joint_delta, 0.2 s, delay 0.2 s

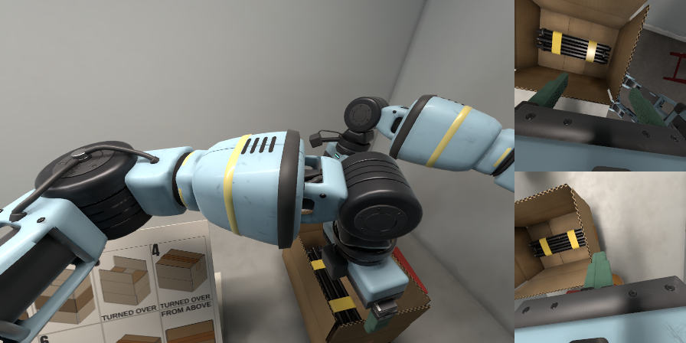R joints 122 33 -94 75 106 -87 -58, 588 -190 1021, -4 19 -98, 99 16 -1, 0. L joints 120 -6 -85 96 92 -84 24, 354 -155 1018, 3 -17 -98, -98 -20 0, 100. Torso joints 432. Base. Head 0 34. Camera 189 0 1360, 83 0 -56, 0 -100 0

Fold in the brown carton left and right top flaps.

R465498485497483540466500 L464478464475462528499500 T501 E500500
